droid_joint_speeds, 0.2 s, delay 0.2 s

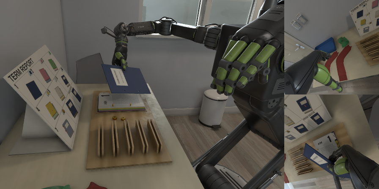R joints 100 74 -102 88 -58 72 -98, 471 -328 162, -7 91 -40, 34 -36 -87, 0, tips 15 38 124, 23 52 125, 7 51 125, -10 43 56, -22 42 51. L joints 88 60 -43 112 77 -108 42, 442 297 342, 0 0 -100, -100 0 0, 96, tips 15 12 123, 21 -106 124, 4 -106 125, -13 -107 122, -28 -104 102. Torso joints 330. Base. Camera 760 540 466, -38 -82 -43, -92 39 6

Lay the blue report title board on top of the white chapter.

[-0.58, -0.06, -0.02, -0.45, 0.90, -0.12, -0.16, 1.00, 0.000, 0.000, 0.000, 0.000, 0.000, 0.000, 0.000, 0.000, 0.000, 0.000, 0.000, 0.000, 0.000, 0.000, 0.000, 0.00, 0.00, 0.00, 0.00, 0.00, 0.00, 0.00, 0.00, 0.000, 0.000, 0.000, 0.000, 0.000, 0.000, 0.000, 0.000, 0.000, 0.000, 0.000, 0.000, 0.000, 0.000, 0.000, 0.000, 0.000, 0.000, 0.00]
